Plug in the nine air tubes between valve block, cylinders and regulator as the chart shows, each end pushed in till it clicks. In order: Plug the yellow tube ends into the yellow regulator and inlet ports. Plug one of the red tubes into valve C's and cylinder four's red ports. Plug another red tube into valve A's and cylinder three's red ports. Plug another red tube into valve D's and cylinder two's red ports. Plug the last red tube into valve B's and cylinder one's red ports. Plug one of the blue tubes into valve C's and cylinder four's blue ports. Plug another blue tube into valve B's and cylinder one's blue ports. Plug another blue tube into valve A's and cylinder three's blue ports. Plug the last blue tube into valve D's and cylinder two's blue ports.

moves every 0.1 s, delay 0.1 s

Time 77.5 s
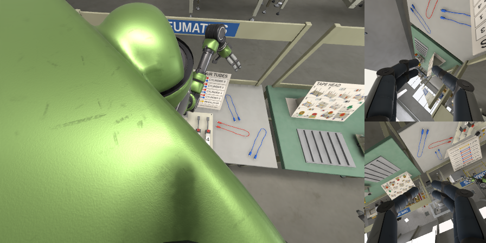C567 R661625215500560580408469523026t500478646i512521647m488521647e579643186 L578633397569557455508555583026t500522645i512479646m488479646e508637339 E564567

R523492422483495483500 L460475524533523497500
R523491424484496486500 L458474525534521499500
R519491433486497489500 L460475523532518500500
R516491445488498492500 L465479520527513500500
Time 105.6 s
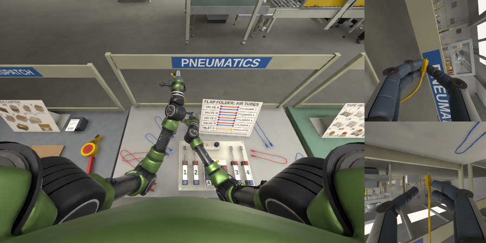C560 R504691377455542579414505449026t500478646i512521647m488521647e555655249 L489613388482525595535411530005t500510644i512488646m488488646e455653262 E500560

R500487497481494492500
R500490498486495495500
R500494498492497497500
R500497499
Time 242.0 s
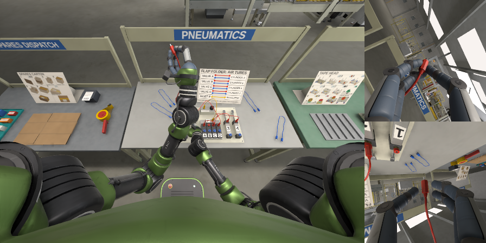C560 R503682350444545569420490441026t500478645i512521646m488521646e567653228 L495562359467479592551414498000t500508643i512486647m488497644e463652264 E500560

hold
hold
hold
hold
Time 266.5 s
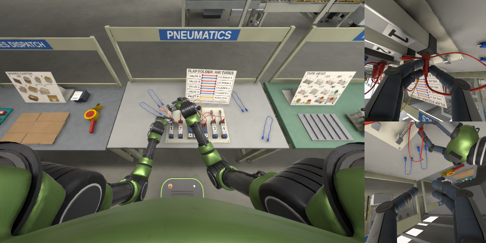C560 R482668381433562541442492419027t500477645i512521647m488521647e545652268 L477713378553567553429500571007t500515645i512490646m488491646e447655253 E500560

Lt500479490i500518492m500516492
Lt500481491
hold
hold
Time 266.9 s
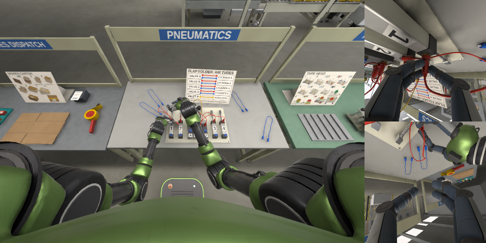C560 R482668381433562541442492419027t500477645i512521647m488521647e545652268 L477713378553567552429500571005t500513644i512491646m488492646e447655253 E500560

hold
L500497499
L500495499
L500492499t500480490i500520491m500517491
L500490500t500477488i500522489m500519490
L500487500t500474486i500524487m500521488
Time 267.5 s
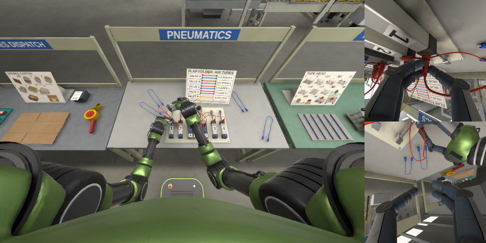C560 R482668381433562541442492419027t500477645i512521647m488521647e545652268 L477713377552567552429500571005t500513644i512491646m488492646e447655252 E500560

L500486499t500473485i500526486m500522487
L500487498t500479489i500524487m500517491
L500482499t500483491i500522489m500510495
L500477499
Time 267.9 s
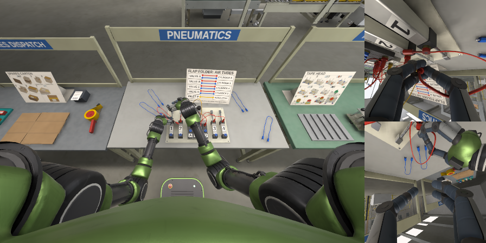C560 R482668381433562541442492419027t500477645i512521647m488521647e545652268 L477708378553567553429500571000t500505640i512494646m488501641e447655252 E500560

L500475498t500484491m500510496
L501480498t500483490i500521489m500510495
L501487499
Lt500482489i500522488m500511494
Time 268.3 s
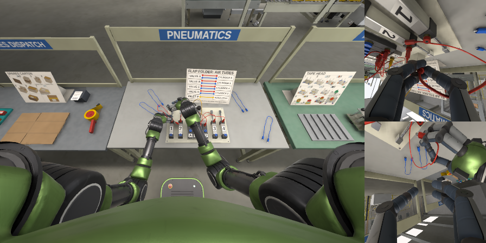C560 R482668381433562541442492419027t500477645i512521647m488521647e545652268 L477701377552567553429500570000t500505641i512494646m488501641e447655250 E500560

Lt500481489m500512494
L500499499i500523488
Lt500480488i500523487m500512493
hold
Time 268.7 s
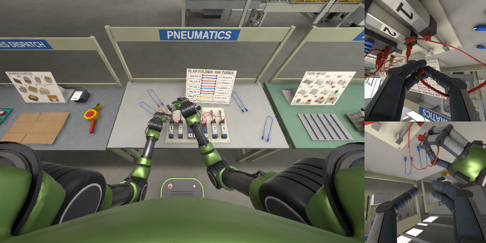C560 R482668381433562541442492419027t500477645i512521647m488521647e545652268 L477699378553567553429500571000t500505641i512494646m488501642e447655251 E500560

hold
Lt500483491i500520489m500510495
Lt500486493i500518491m500508497
Lt500488494i500517491m500506497
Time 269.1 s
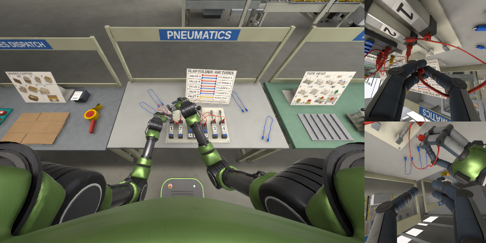C560 R482668381433562541442492419027t500477645i512521647m488521647e545652268 L477699378553567553429500571000t500505641i512494646m488502641e447655250 E500560

Lt500489495i500516492m500505498
Lt500489495i500515493
Lt500490495m500504498
Lt500490496i500514493m500504499
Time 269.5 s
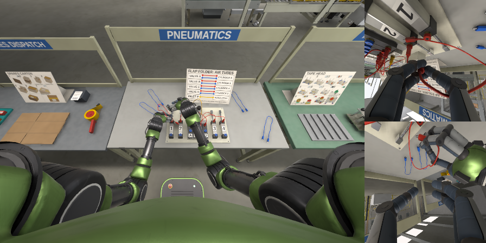C560 R482668381433562541442492419027t500477645i512521647m488521647e545652268 L477699378553567553429500571000t500506641i512494646m488502642e447655250 E500560

Li500514493m500503499
R505494492501502500500 L501489499t500491496
R513485481503504500500 L501473499
R524475465505508500500 L503451497505502505500
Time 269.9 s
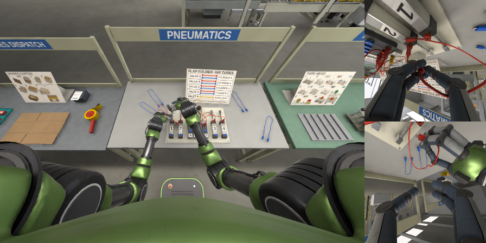C560 R482668381433562542442492419027t500477645i512521647m488521647e546652267 L477699378553567553429500571000t500506642i512494647m488501642e447655250 E500560

R534467451506511500500 L505434494512506511500
R541470441505514499500 L508423491519509519500
R545478435503516498500 L510419489523511525500
R545496436499517496500 L512419488525511530500
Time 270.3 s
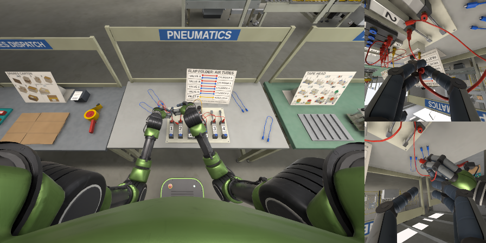C560 R493658367439559553433497426027t500477645i512521647m488521647e553655252 L478679376548566557434484573000t500506642i512494647m488501642e446655247 E500560

R542514440496516494500 L512422488525510533500
R532527455495512494500 L513424489526508534500
R519532474495507495500 L512426489526507535500
R508526490496503496500 L513426488526505535500
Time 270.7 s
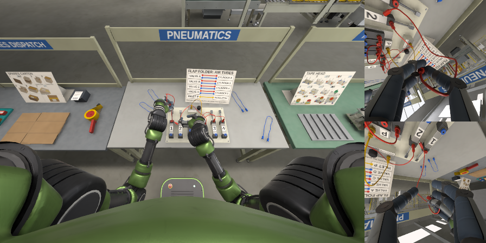C560 R507661347454564562420500440027t500477645i512521647m488521647e564654235 L482651374531562572458441569000t500506642i512494647m488501642e445655245 E500560

L512427487525502535500
L513426487525499535500
L513425487526497534500
L514423486526495534500
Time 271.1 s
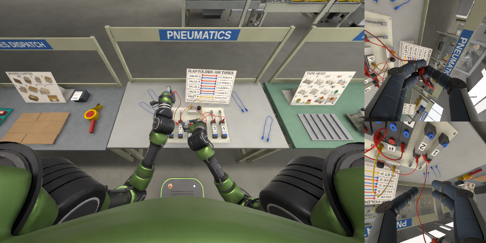C560 R509667344458567561418500442027t500477645i512521647m488521647e566654232 L486625370509547588493412548000t500506642i512494647m488501642e445655245 E500560

L514422486526492532500
L514421487526489530500
L514421487525487527500
L513423488524486523500
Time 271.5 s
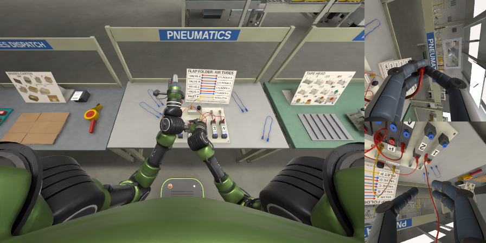C560 R509667344458567560418500442027t500477645i512521647m488521647e566654232 L490597366488517598527406520000t500506642i512494647m488501642e450655252 E500560

L512427488521487518500
L510437490518489513500
L508450491514491508500
R499500498 L505467494509494505500
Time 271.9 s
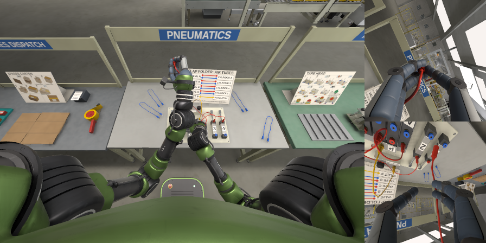C560 R509667344458567560418500442027t500477645i512521647m488521647e565654232 L494571362471487595548412502000t500506642i512494647m488501642e460653262 E500560

L502482496
hold
hold
hold
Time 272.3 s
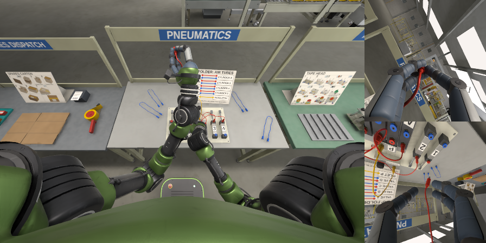C560 R509667344458567560418500442027t500477645i512521647m488521647e565654232 L495562361467478592552414498000t500506642i512494647m488501642e464651265 E500560

hold
hold
R500499499
hold
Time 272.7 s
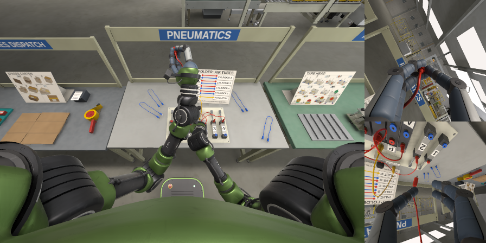C560 R509667344458568560418500442027t500477645i512521647m488521647e566654232 L495562361467478592552414498000t500506642i512494647m488501642e464651265 E500560

R499499499 L498500498
hold
hold
R499499499
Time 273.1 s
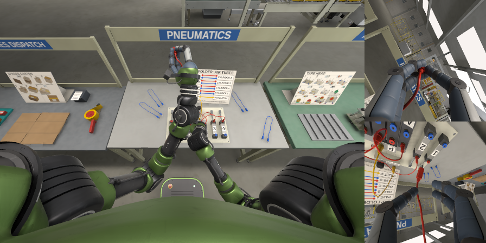C560 R509667344458567560418500442027t500477645i512521647m488521647e566654232 L495562360467478592552414498000t500506642i512494647m488501642e463651265 E500560

hold
hold
hold
hold
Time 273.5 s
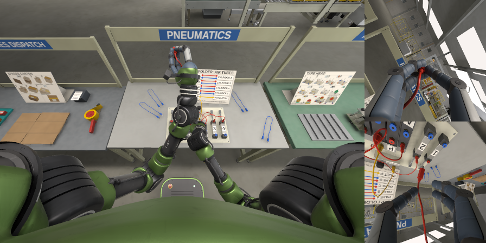C560 R509667344458568560418500442027t500477645i512521647m488521647e565654232 L495562360467478592552414498000t500506642i512494647m488501642e463651265 E500560

hold
hold
hold
hold
